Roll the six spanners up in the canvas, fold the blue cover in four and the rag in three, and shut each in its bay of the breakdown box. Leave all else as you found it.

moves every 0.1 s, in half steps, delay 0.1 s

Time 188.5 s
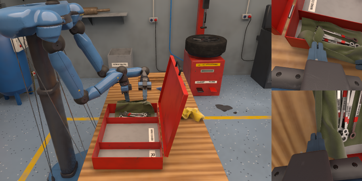C528 R478691577512599500497500400001e409654532 L508686569496562422400498504002e431649622

hold
hold
hold
hold
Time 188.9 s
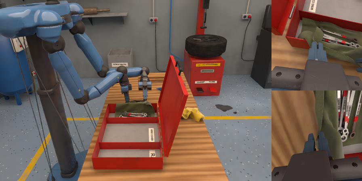C528 R478690577512599500498500400012e409654532 L509686569497562422400499503002e431649622

R498500504503500500500
R495498516504500499500
R493490523505500496500
R489480521508500491500
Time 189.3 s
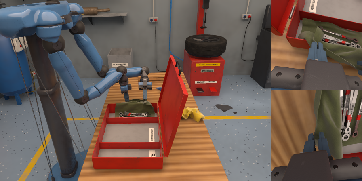C528 R477690580513599502497503400012e409654532 L509686569497562422400499503002e431649622

R484470512511500489500
R483462501509500488500
R483460488507500489500
R484464469504500492500
